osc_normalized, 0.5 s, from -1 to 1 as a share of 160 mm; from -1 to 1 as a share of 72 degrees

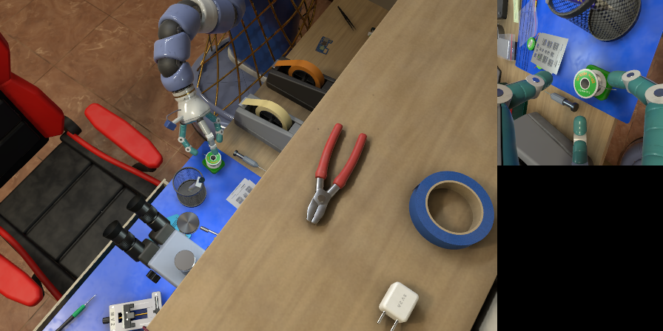R 585 297 827, 28 65 -71, -27 -66 -71, 72, tips 0 -44 147, 38 22 146, -38 22 146. Camera 971 693 1926, -33 -23 -91, -58 81 1

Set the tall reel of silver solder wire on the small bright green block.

[-0.120, -0.124, 0.356, 0.000, 0.000, 0.000, -0.24, 0.000, -0.033, 0.000, 0.026, 0.018, 0.000, -0.026, 0.018, 0.000]
